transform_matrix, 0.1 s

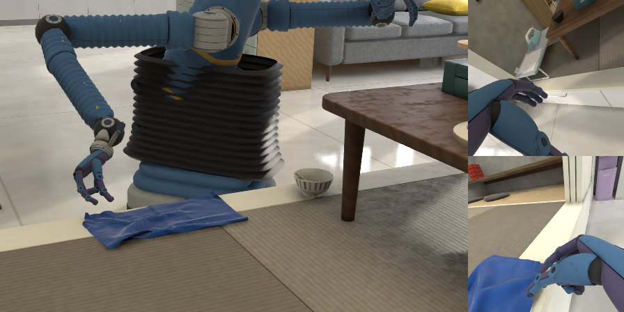R 115 -1016 45, 63 -48 -61, -64 -77 -5, 11, tips 16 22 144, 15 62 142, 6 34 78, -9 31 70. L 703 -28 427, 0 0 -100, -100 0 0, 116, tips 15 27 139, 23 -111 142, 6 -111 142, -10 -112 137. Camera 992 -2520 749, -31 90 -32, 94 33 2
right matrix: 0.445 -0.639 0.627 0.115 -0.420 -0.768 -0.483 -1.016 0.790 -0.049 -0.611 0.045; gripper: 0.011; thumb: 0.016 0.022 0.144; index: 0.015 0.062 0.142; middle: 0.006 0.034 0.078; ring: -0.009 0.031 0.070
left matrix: 0.000 -1.000 0.000 0.703 -1.000 0.000 -0.001 -0.028 0.001 0.000 -1.000 0.427; gripper: 0.116; thumb: 0.015 0.027 0.139; index: 0.023 -0.111 0.142; middle: 0.006 -0.111 0.142; ring: -0.010 -0.112 0.137

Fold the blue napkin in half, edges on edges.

right matrix: 0.536 -0.638 0.553 0.131 -0.492 -0.768 -0.410 -1.005 0.686 -0.052 -0.725 0.066; thumb: 0.015 0.021 0.144; middle: 0.007 0.035 0.079; ring: -0.009 0.031 0.071
left matrix: 0.001 -1.000 -0.002 0.703 -1.000 -0.001 -0.001 -0.028 0.001 0.002 -1.000 0.426
